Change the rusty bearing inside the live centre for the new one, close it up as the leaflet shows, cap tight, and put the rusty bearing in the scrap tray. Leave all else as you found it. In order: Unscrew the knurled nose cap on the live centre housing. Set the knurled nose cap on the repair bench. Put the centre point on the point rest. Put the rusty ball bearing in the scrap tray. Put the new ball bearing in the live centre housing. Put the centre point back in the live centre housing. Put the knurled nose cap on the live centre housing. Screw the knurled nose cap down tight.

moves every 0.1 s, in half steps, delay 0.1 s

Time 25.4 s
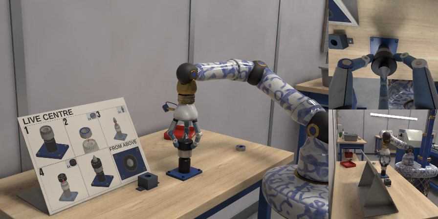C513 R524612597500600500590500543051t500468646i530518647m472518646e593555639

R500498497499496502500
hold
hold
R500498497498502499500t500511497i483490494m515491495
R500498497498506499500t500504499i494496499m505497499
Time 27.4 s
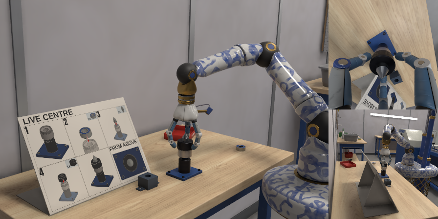C513 R524612596500600500470500405063t500461646i534520647m466520647e598535626

R499498502498612499500
R499500502500610500500
R502498501501608498500e504476469
R503498500500610500500
R502500501500608500500
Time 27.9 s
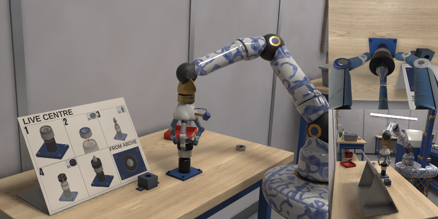C513 R524612596500600500406500466063t500461646i534520647m466520647e599528617

R500498500500610500500e501484469
R498498499500610500500
R500500500500608500500
R502500501500608500500
R502498501500608500500e501488474
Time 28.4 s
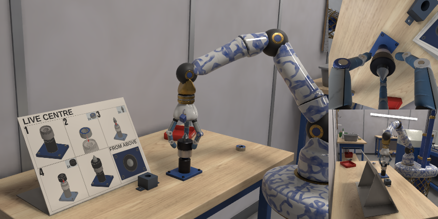C513 R524612596500600500422500562063t500461646i534520647m466520647e599523608

R502498501500610500500
R500500500500610500500
R500500500500610500500
R500498500500610500500
R500498500500610500500e499494480
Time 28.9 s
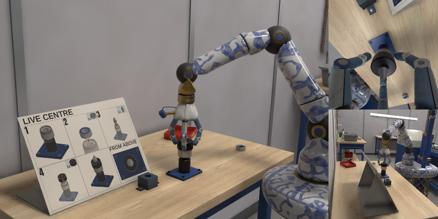C513 R524612596500600499521501598063t500461646i534520647m466520647e599520601

R500500500501610498500
R500500500501608498500
R500500500502610501500
R500500500502600501500
R500498500500564500500
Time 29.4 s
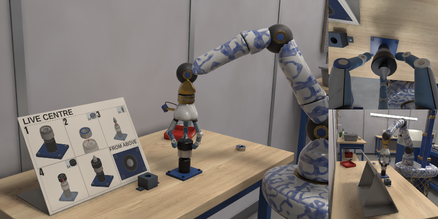C513 R524612596500600500594500534063t500461646i534520647m466520647e599519595

hold
R502500501
hold
Rt500502500i498499500m502498500
R500500500500498500500t500508500i496497500m504497500
R500500500500496500500t500509500
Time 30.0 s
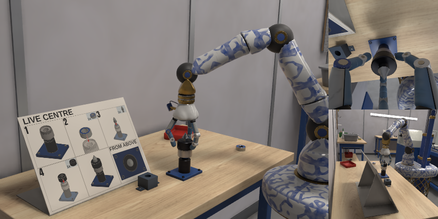C513 R524612596500600500599500516061t500461646i534520647m467519647e599518593

R500498500500494500500t500504500i496497500m504498500
R500498500500490500500t500499500i499500500m504498500
R500500500500484500500t500504499i495497499m505497499e502502510
R500500500500472500500t500511497i487492496m513493496
R500500500500440500500t500517495i479487492m520489492
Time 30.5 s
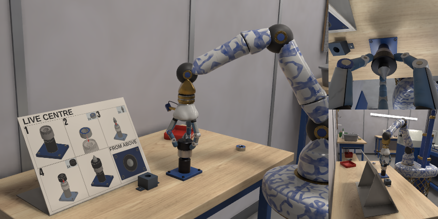C513 R524612596500600500597500526053t500467646i531519647m470516647e599519594

R500500500500408500500t500517494i479487491m522489491
R500498500500394500500
R500498500500392500500
R500498500500390500500e503506527
R499498502500390500500t500515495
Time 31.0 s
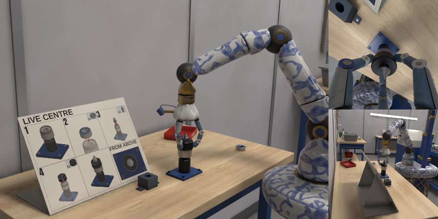C513 R524612596500600500552500585051t500469646i529519646m470516646e599519598

R499498502499392502500
R499498502499390502500
R497498500500390500500e501512530
R497498500500390500500
R497498500499392502500i481486492m523491491
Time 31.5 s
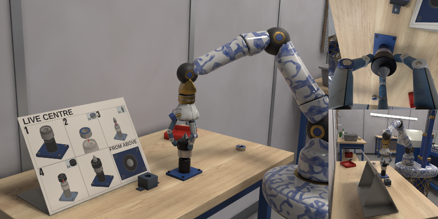C513 R524612596500600500446500584051t500468646i529518646m470515646e600522605

R496498499499390502500
R496498499500390500500e497516534
R497498497500390500500
R497498497499392502500
R497498497499392502500e498524536
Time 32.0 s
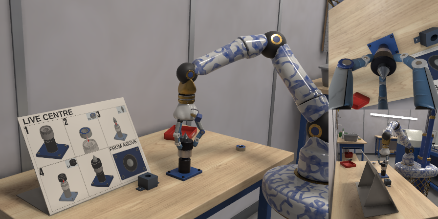C513 R524612597501600500400501499051t500467646i529517646m470515646e600525613

R497498495499390502500
R497498495499390502500
R497498495500392500500t500517494i481489492m521492492e494528534
R498500496500390500500
R500500494497392500500
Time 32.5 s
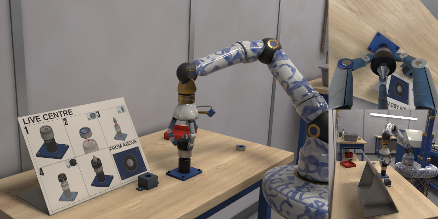C513 R524612597500600501448501415051t500467646i530517646m471515646e599532622

R500498494497392500500
R500498494499392502500e491536532
R500498494500392500500
R500500494500390500500
R500500494500390500500e489536525
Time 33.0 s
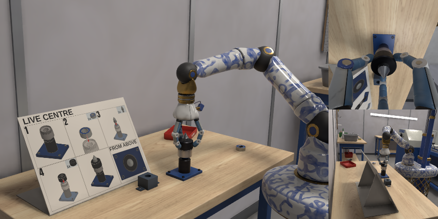C513 R524612597500600501544500410051t500467646i530517646m472516646e597540630

R501498496498390499500i478490492
R501498496498390499500
R501498496499392502500e490536521
R501498496499392502500
R501498496500390500500
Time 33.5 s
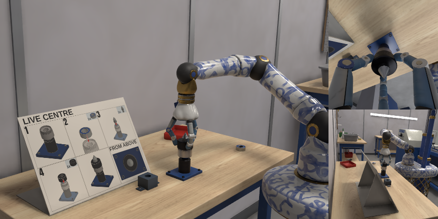C513 R524612597500600500599500490051t500468646i531518646m472517646e595549636

R501498496500398500500e488532511
R500498497500436500500m519489492
hold
R500500497500496500500
hold
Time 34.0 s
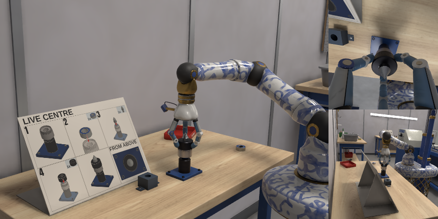C513 R524611596500600500588500547051t500469646i530519646m471517646e593555639

hold
R500498497498504499500t500511496i483491494m515491494
R500498497498506499500t500504499i494497499m505497499
R501498498500514500500t500499500i500501500m499500500
R501500498500530500500t500498500i501501500m499500500
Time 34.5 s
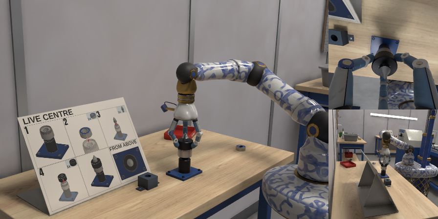C513 R523611596500600500589500545052t500468646i531519647m471518646e593555639

R501500498500562500500t500498500i501501500m498500500
R500500500500592500500t500498500i501501500m498501500e506476490
R501498498500610500500t500497500i502502500m497502500
R500500500500612500500t500497500
R500498500500612500500m498501500e510468482
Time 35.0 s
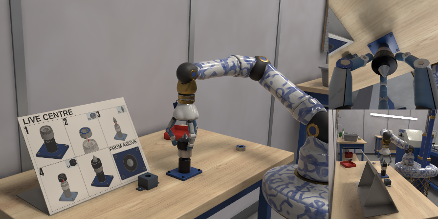C513 R524611596500600500597500474059t500464646i534521647m468519646e594550636

R500498500498612499500t500498500i499499500
R502500501498612499500t500498500i499499500m499500500
R500500500500612500500e510466477
R500498500500610500500i500499500
R500498500500610500500
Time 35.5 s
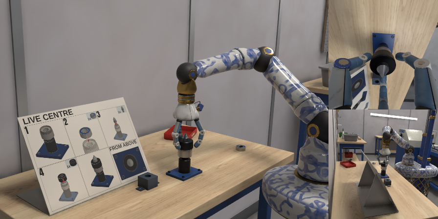C513 R524612596500600500527500404062t500461646i534521647m466519646e597541631

R502498501500612500500e507468471
R500498500500612500500t500499500
R500500500500610500500
R500500500500610500500
R500498500500610500500e504476469
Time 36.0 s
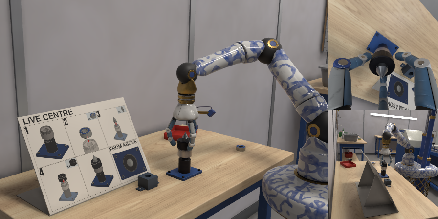C513 R524612596500600500439500421063t500461646i534520647m466519646e599532622

R500498503498610499500
R500498503498610499500
R500498500500610500500
R501500498500610500500e504482469
R500500500500612500500
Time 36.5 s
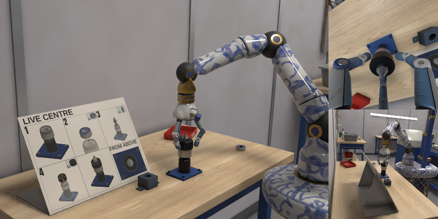C513 R524611596500600500402500521063t500460646i535520647m466519646e599525613

R500498503500612500500
R500498500500612500500e501486472
R500500500500608500500
R502500501501610498500
R500500500501610498500
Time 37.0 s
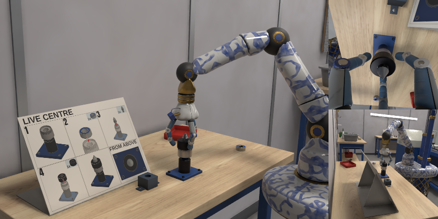C513 R524611596500600499467501595063t500460646i535520647m466519646e600522605

R500498500502612501500e501492477
R500498500502610501500
R502500501500610500500
R500500500500610500500
R500500500500602500500
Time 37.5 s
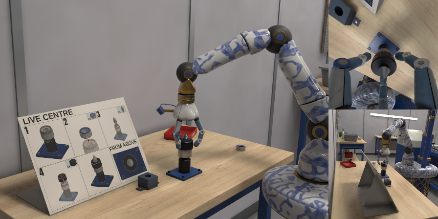C513 R524611596500600500565500576063t500460646i535520647m466519646e599520598

R500498500500564500500
R500498500500524500500
hold
hold
R500500500500496500500t500502500i497498499m502499500
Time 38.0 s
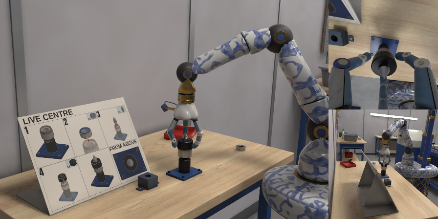C513 R524611596500600500589500546063t500460646i535520647m466519646e599519595

R500500500500494500500t500508500i495497500m504498500
R500500500500494500500t500509500
R500500500500492500500t500504500i496498500m504498500
R500500500500484500500t500499500i499499500m501500500
R502500501500472500500t500505499i492494498m508495498
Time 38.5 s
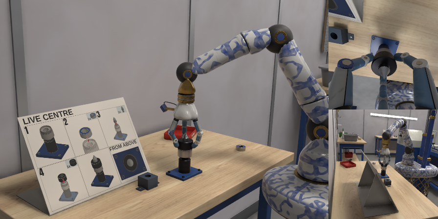C513 R523611596500600500586500551055t500467646i531519647m469518647e599519595

R500500500500440500500t500512496i484490494m516491494e501502517
R500500500500408500500t500517494i478487491m522488491
R500500500500392500500
R500498500500388500500m522490492
R500498500500390500500t500515495i481487492e503508527
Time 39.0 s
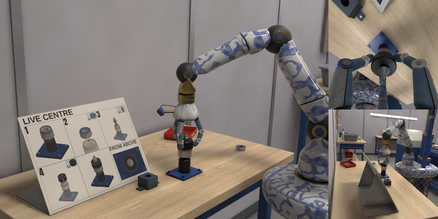C513 R524612596500600500541500591051t500468646i529518646m469516646e599520599

R500498500499390502500
R499498502499390502500
R497498500500390500500
R497498500500390500500e498514533
R497498500499392502500
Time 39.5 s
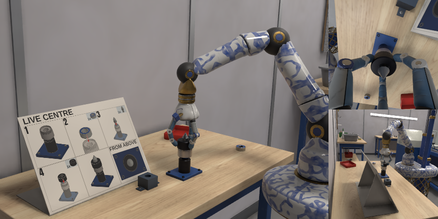C513 R524611596500600500435500576051t500468646i529517646m469516646e600522606

R497498500499392502500
R497498497500390500500m522492492
R497498497500390500500e495522536
R497498497499390502500
R497498497499390502500
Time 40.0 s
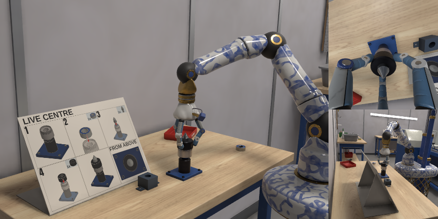C513 R524611597500600500401500485051t500467646i529517646m470515646e600526615

R495500496500390500500e493528536
R495498496500390500500
R498498496499390502500
R498498496499390502500i479490492m521493493e494532534
R498498496498388499500
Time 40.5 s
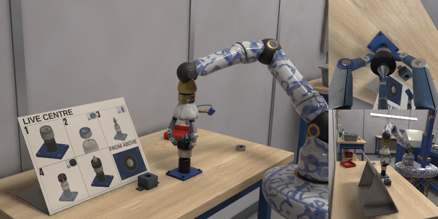C513 R524611597500600500461500408051t500467646i530516646m470515646e599532624

R498496496498390499500
R500496494499390502500e492534527
R500496494499388502500
R500496494500388500500
R500494494500390500500e489536522
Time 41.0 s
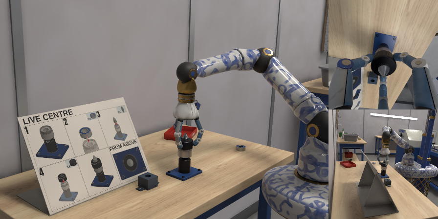C513 R524611597500600500558500419051t500467646i530516647m471516646e597542632

R500494494499390502500i478491491m519491492
R500494494499390502500
R501494496500390500500e487534515
R501492496500390500500
R501496496500396500500
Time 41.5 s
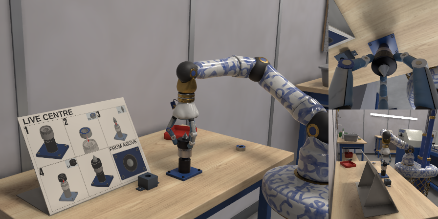C513 R524610597500600500600500496051t500468646i531517647m471517646e594551637

R500498497500434500500
hold
hold
R501500498500500500500
hold
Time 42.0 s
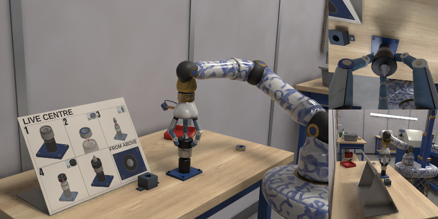C513 R523610596500600500590500544051t500469646i530518646m471517646e593554638

hold
R500484500
R500468500e500494497
R501444498
R502426501
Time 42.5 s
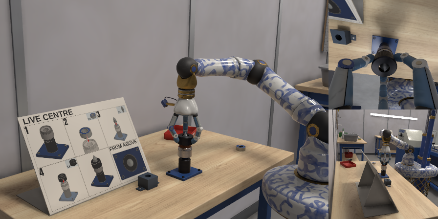C513 R524606596500600500589500545051t500469646i530518646m471517646e593554638

R499414507500504500500
R500420518500506500500e504474483
R501456541500514500500e510490501
R503502561500520500500e518506519
R502544574501524498500e523520531
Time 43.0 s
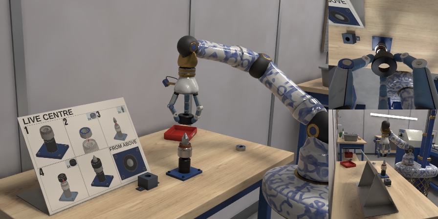C513 R524589602500600499593500538051t500469646i530518646m470517646e595547635

R501570572501524498500e524530537
R502584568500524500500e522536538
R503590564502522501500i478490491m521489492e522538535
R504590559502520501500e519540533
R502592555500520500500e515542529
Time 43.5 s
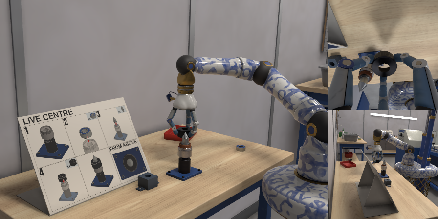C513 R524610621500600500599500517051t500469646i530518646m470517646e601555644

R502596552500518500500e512544526
R502592544502514501500e510544522
R502574531502510501500
R501552517
R500532506500502500500
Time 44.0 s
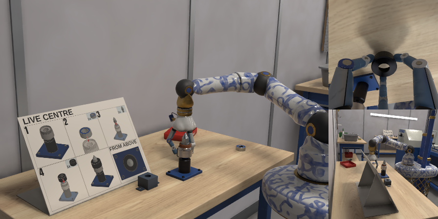C513 R525633632500600500600500504051t500469646i529518646m470517646e604567650

R500522500
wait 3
Rt500507498i489494497m511495497
Rt500499500i499500500m501500500
Ri501500500m499500500
R502498501t500499500i501501500m499501500
R500480500t500498500i501501500m499501500
R500460497t500498500i502501500m498501500
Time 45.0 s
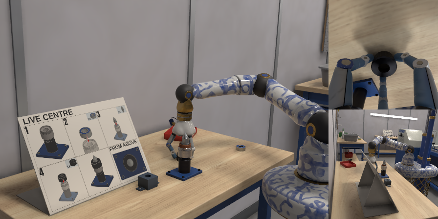C513 R524637632500600500600500503055t500467646i531519646m468517646e604569651

R501442487t500497500i502501500m498501500e504474493
R500430473i502501500e498470487
R499418462t500497500i501500500e493462481
R498412453m500501500e490456475
R498412451e488456474
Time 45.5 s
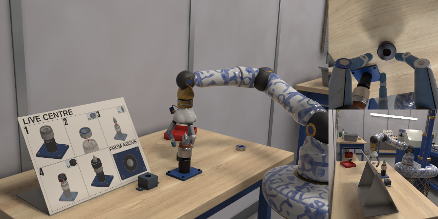C513 R524621627500600500600500503061t500463646i533520646m466519647e603561648

R499412446e487456470
R499414443e485458466
R499416441e482460463
R498420435e480462462
R497432431e479466460
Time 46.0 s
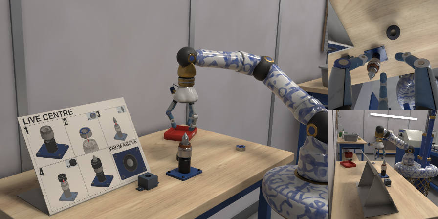C513 R524598613500600500600500503062t500462646i534520646m466519647e600549640

R497466434e479480469
R499504443e483496483
R499546462e489512501
R500576479e492526515
R501578490e494528519
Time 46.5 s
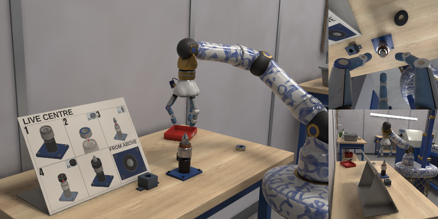C513 R524591598500600500600500504062t500462646i534520646m466519647e595546634

R503562497e498524517
R503542500e501516511
R499524502e500510506
R499510502e500506503
R500502500
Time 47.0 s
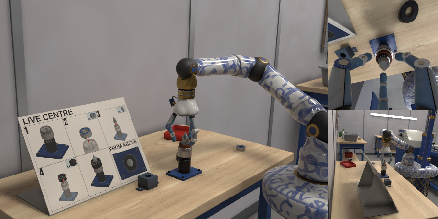C513 R524608596500600500600500503062t500462646i534520646m467519647e594551637

hold
hold
Rt500504500i496497500m505497500
Rt500510500i491494500m510494500
Rt500511500i490494500m510494500
Rt500511500i490494500m510494500
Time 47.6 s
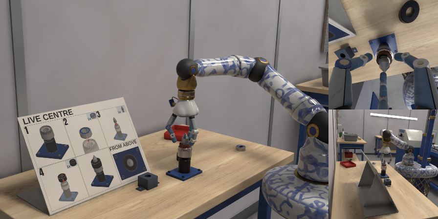C513 R524608596500600500600500504058t500463646i532519646m468518647e594551637

Rt500511500i490494500m510494500
Rt500511500i490494500m510494500
Rt500504500i497498499m502499499
Rt500503499i494496497m506496497
Rt500506496i488493493m511494493
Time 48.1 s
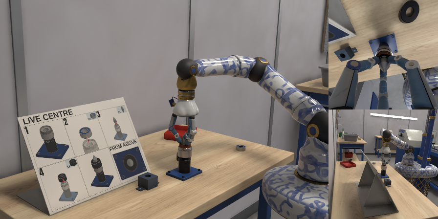C513 R524608596500600500600500503023t500482646i518511647m484509647e594551637

Rt500509495i485492492m514492493
Rt500506497i488494494m510495495
Rt500506497i488493494m510495495
R500490500
R500478500
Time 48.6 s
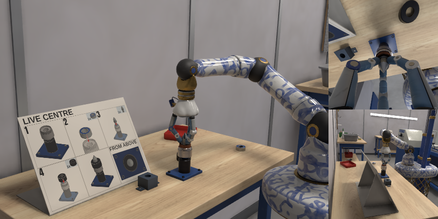C513 R524608596500600500600500503019t500483645i517509645m486508645e594551637

R500464500
R500456500t500507497i487493494m511494495
R492452493
R480454483t500509496i485492492m513494493
R461470466t500511495i483491491m515493492
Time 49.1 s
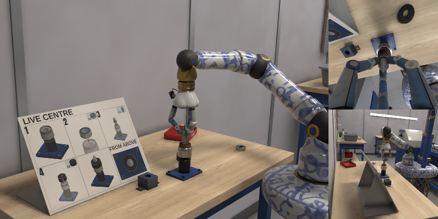C513 R523599596500600500600500504019t500482645i517509645m486507645e594547634

R440500445t500512494i482491490m516492491e434514448
R424526431e422528440
R420542430e422534434
R423550433e429538430
R427556434e437542429
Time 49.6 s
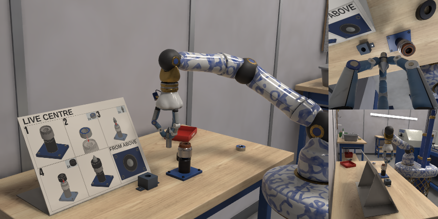C513 R507600582501600500600499504018t500483645i516509645m486507645e577551620

R435558441e446544434
R446556450502500504500
R464544468
R485526487
R497512497
